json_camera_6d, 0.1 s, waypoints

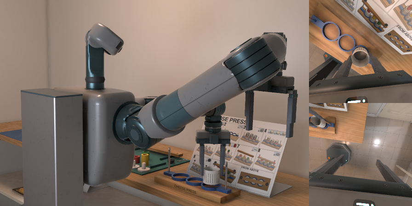R 349 82 1337, -1 99 14, 70 11 -71, 128. L 225 271 1720, -1 99 14, 100 1 1, 64. Base. Camera 592, 1 -99 -14
{"right": {"position": [0.349, 0.082, 1.337], "rotation": [0.718, -0.087, 0.690, 0.696, 0.109, -0.710], "gripper": 0.128}, "left": {"position": [0.225, 0.271, 1.720], "rotation": [-0.007, -0.140, 0.990, 1.000, 0.013, 0.009], "gripper": 0.064}, "base": [0.000, 0.000, 0.000]}

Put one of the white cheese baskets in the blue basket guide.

{"right": {"position": [0.349, 0.082, 1.337], "rotation": [0.718, -0.088, 0.690, 0.696, 0.108, -0.710], "gripper": 0.128}, "left": {"position": [0.225, 0.280, 1.721], "rotation": [-0.006, -0.137, 0.991, 1.000, 0.010, 0.008], "gripper": 0.056}, "base": [0.000, 0.000, 0.000]}
